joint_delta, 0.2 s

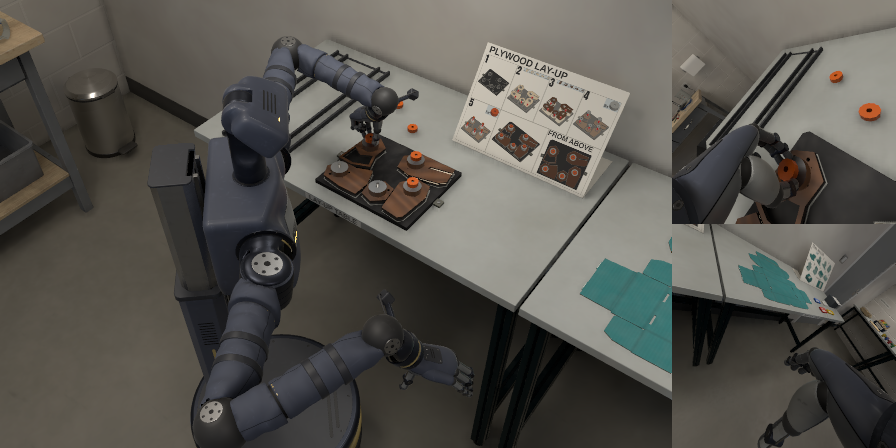R joints 82 107 -67 131 -94 67 -153, 382 -419 155, 0 0 -100, 100 0 0, 96, tips 15 -12 123, 21 106 124, 4 106 125, -13 107 122, -28 104 102. L joints 125 79 -131 123 76 -114 152, 359 458 67, 0 0 -100, 39 -92 0, 27, tips 16 -24 125, 24 -66 125, 6 -66 125, -10 -40 66, -21 -39 59. Torso joints 624. Base. Camera 182 -1124 1351, 3 69 -72, 100 -8 -4

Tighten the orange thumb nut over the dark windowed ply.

R501501501502500501501500t500500500i500500500r500500500 L512575508577365532285483t501484496i499506498m500506498r500500498l500500498 B500500500
